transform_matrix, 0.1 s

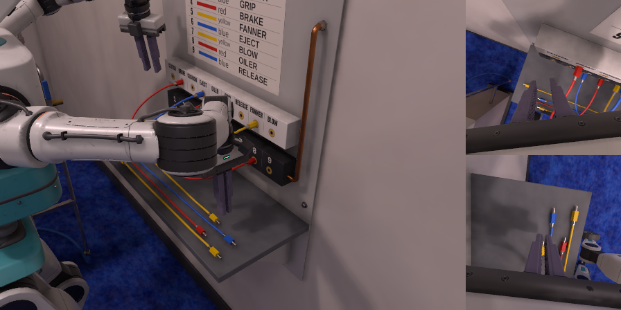R 448 -297 68, 0 -10 -99, -100 0 0, 6. L 522 186 280, 18 10 -98, 49 -87 0, 27. Camera 7 -901 687, 52 67 -53, 80 -61 1
right matrix: -0.003 -1.000 -0.001 0.448 -0.995 0.003 -0.101 -0.297 0.101 0.001 -0.995 0.068; gripper: 0.006
left matrix: 0.855 0.485 0.183 0.522 0.475 -0.874 0.102 0.186 0.209 -0.001 -0.978 0.280; gripper: 0.027

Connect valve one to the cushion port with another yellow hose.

right matrix: -0.003 -1.000 -0.001 0.448 -0.995 0.003 -0.102 -0.297 0.102 0.000 -0.995 0.068; gripper: 0.008
left matrix: 0.789 0.588 0.179 0.513 0.572 -0.809 0.137 0.198 0.225 -0.006 -0.974 0.273
